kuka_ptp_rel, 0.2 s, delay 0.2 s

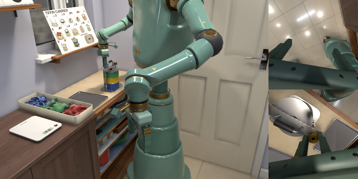R joints -33 55 2 122 74 -94 -120, 213 -400 991, 0 0 -100, 12 99 0, 27. L joints 24 63 -37 77 94 -88 29, 383 524 1009, 0 0 -100, 0 -100 0, 110. Torso joints 558. Base. Camera 660 1142 1489, -36 -84 -40, -91 41 -3

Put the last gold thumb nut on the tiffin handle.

R: PTP_REL {A1 -0.06, A2 -0.23, A3 -0.18, A4 -0.10, A5 -0.39, A6 0.21, A7 -0.14}
R: GRIP(22.1)
L: PTP_REL {A1 -0.05, A2 0.06, A3 0.00, A4 0.11, A5 0.00, A6 0.02, A7 0.06}
